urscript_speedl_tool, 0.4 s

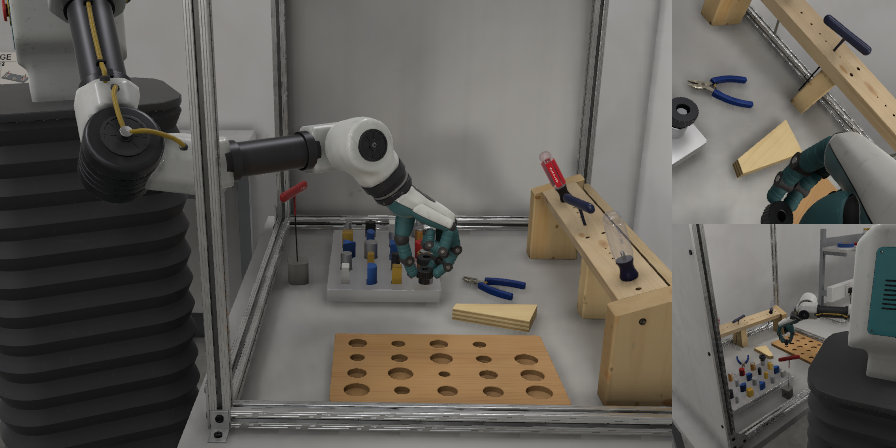R 128 430 1077, 0 100 0, 97 0 25, 19, tips 15 29 124, 24 62 126, 6 64 125, -10 42 56, -22 42 51. Base. Camera 1315, 0 32 95, 100 1 0

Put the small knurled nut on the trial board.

speedl(in_tool([0.123, 0.134, -0.002, -0.02, 0.00, -0.68]), a=5)
rq_move(244)
set_thumb([0.000, 0.000, 0.000])
set_index([0.000, 0.000, 0.000])
set_middle([0.000, 0.000, 0.000])
set_ring([0.000, 0.000, 0.000])
set_little([0.000, 0.000, 0.000])
set_base([0.000, 0.000, 0.000])
